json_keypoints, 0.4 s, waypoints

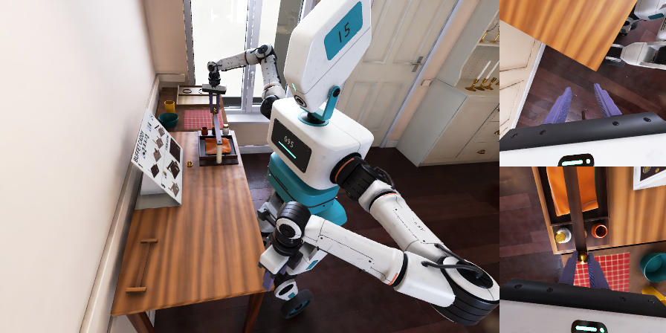R 122 -729 159, 0 0 -100, 84 -55 0, 24. L 340 280 178, 0 0 -100, -94 -33 0, 55. Base. Camera 601 499 837, -41 -65 -64, -88 47 9
{"right": {"points": [121.5, -728.9, 279.5, 103.0, -716.9, 159.4, 140.1, -741.1, 159.5]}, "left": {"points": [340.2, 280.3, 297.6, 304.7, 267.9, 177.6, 375.6, 292.8, 177.6]}, "base": [0.0, 0.0, 0.000]}

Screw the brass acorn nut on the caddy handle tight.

{"right": {"points": [121.6, -729.0, 279.5, 112.5, -712.8, 159.5, 130.8, -745.3, 159.5]}, "left": {"points": [340.1, 280.5, 297.5, 304.6, 268.2, 177.5, 375.5, 293.0, 177.5]}}
